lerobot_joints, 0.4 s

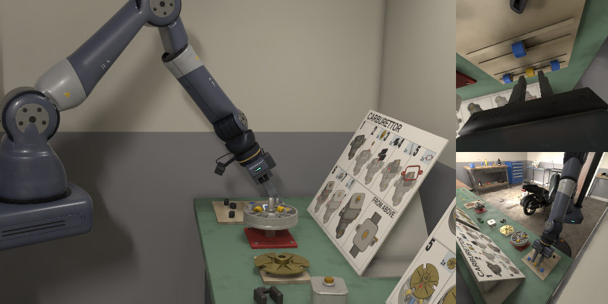R joints 12 54 86 -48 13 63, 622 -159 858, 46 -27 -85, 50 86 0, 27. Torso joints 535. Camera -357 -1246 1276, 59 78 -20, 80 -60 2
{"j1.pos": 12.3, "j2.pos": 54.4, "j3.pos": 86.1, "j4.pos": -48.5, "j5.pos": 12.6, "j6.pos": 63.1, "grip.pos": 25, "t1.pos": 534.7}

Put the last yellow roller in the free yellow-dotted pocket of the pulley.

{"j1.pos": 12.3, "j2.pos": 54.7, "j3.pos": 86.1, "j4.pos": -49.8, "j5.pos": 12.3, "j6.pos": 64.5, "grip.pos": 25, "t1.pos": 534.8}
